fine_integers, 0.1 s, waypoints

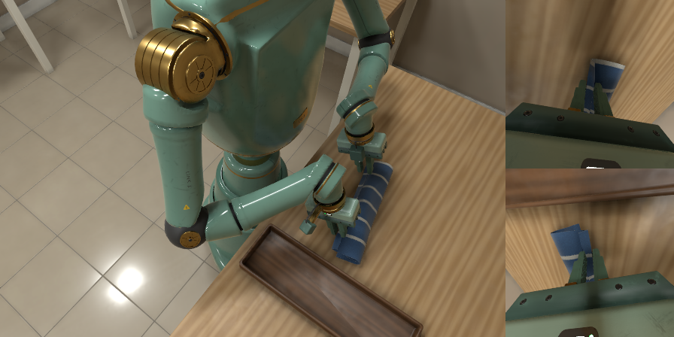R 352 -114 31, 34 6 -94, -93 -16 -34, 13. L 317 85 31, 34 6 -94, 93 16 34, 16. Base. Camera 407 -533 878, -33 43 -84, 80 60 0
35165,-11421,3084,-21848,18392,-3202,1276,31705,8543,3080,18679,22085,3878,1583,0,0,0

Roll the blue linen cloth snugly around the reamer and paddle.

33975,-11625,2793,-21912,18432,-3198,1583,30480,8298,2820,18701,22158,3708,1582,-10,1,0
